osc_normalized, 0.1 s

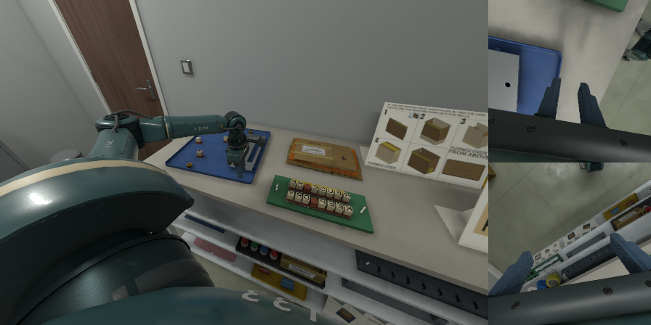R 306 -329 1148, 0 0 -100, 0 100 0, 110. L 434 407 940, 4 -9 -100, -90 -44 0, 26. Base. Head 44 38. Camera 91 60 1369, 57 55 -61, 70 -72 0

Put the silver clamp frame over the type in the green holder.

[0.000, 0.000, 0.000, 0.000, 0.000, 0.000, -1.00, -0.057, 0.156, -0.005, 0.021, 0.013, 0.006, 0.53, 0.000, 0.000, 0.000, 0.000, 0.000]
